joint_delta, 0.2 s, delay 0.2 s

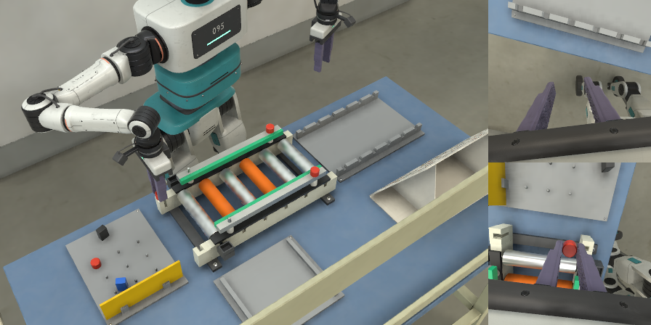R joints 89 91 -79 119 -86 99 -49, 336 -434 142, 1 -1 -100, -97 24 -1, 25. L joints 118 73 -105 130 -77 94 -115, 331 296 159, 0 0 -100, 16 -99 0, 52. Torso joints 381. Base. Camera 1141 -927 1248, -47 48 -74, 73 68 -2

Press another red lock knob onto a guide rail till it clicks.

R622403432602569520707491 L508500494500503499499499 T499 B500500500
